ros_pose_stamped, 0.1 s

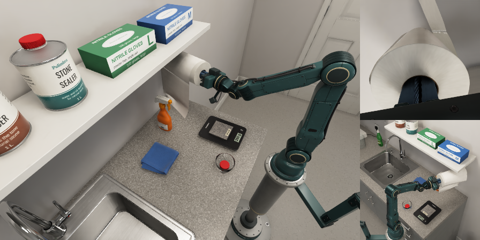R 313 -400 329, 47 -88 -6, 87 45 21, 7. Camera 546 331 819, -13 -67 -73, -97 23 -4
pose: {position: {x: 0.3134, y: -0.3998, z: 0.3288}, orientation: {x: 0.437, y: 0.583, z: -0.290, w: 0.621}}
gripper: {position: 0.0068}

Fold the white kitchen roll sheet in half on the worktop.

pose: {position: {x: 0.3112, y: -0.4039, z: 0.3349}, orientation: {x: 0.316, y: 0.637, z: -0.410, w: 0.571}}
gripper: {position: 0.0260}
